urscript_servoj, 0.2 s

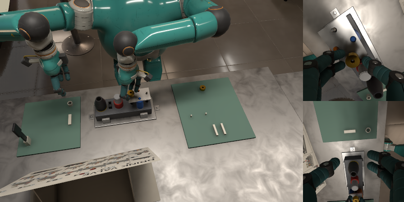R joints 119 87 -57 105 114 -112 -127, 446 -292 205, 0 1 -100, -100 1 0, 48, tips 0 -33 146, 12 32 146, -12 32 147. L joints 138 34 -83 86 -66 89 49, 453 -72 126, 0 -1 -100, 83 -55 0, 28, tips 0 23 146, 12 -22 147, -12 -22 147. Torso joints 376. Base. Camera 979 -81 821, -56 9 -82, 16 99 1
servoj([2.0773, 1.5215, -0.9921, 1.8363, 1.9840, -1.9566, -2.2122]) # right
rq_move(158) # right
set_thumb([0.000, -0.033, 0.146]) # right
set_index([0.012, 0.032, 0.146]) # right
set_middle([-0.012, 0.032, 0.147]) # right
servoj([2.4169, 0.5858, -1.4423, 1.5090, -1.1604, 1.5465, 0.8516]) # left
rq_move(198) # left
set_thumb([0.000, 0.023, 0.146]) # left
set_index([0.012, -0.022, 0.147]) # left
set_middle([-0.012, -0.022, 0.147]) # left
set_torso([0.376])
set_base([0.000, 0.000, 0.0000])

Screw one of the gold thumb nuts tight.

servoj([2.0785, 1.5210, -0.9915, 1.8353, 1.9843, -1.9578, -2.2119]) # right
rq_move(157) # right
set_index([0.012, 0.031, 0.146]) # right
servoj([2.4586, 0.5942, -1.4983, 1.5142, -1.1204, 1.5077, 1.2714]) # left
rq_move(197) # left
